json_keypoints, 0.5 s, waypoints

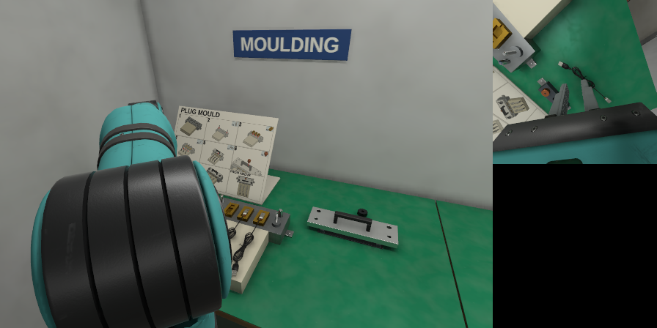R 505 195 932, 1 -1 -100, -75 67 -1, 25. Base. Camera -141 -118 1382, 87 8 -48, 8 -100 -3
{"arm": {"points": [504.5, 195.9, 1052.2, 521.9, 180.1, 932.4, 488.6, 209.8, 932.0]}, "base": [0.0, 0.0, 0.000]}

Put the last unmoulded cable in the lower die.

{"arm": {"points": [525.5, 294.3, 1033.7, 547.6, 287.6, 913.9, 505.0, 300.9, 913.6]}, "base": [0.1, 0.0, 0.000]}
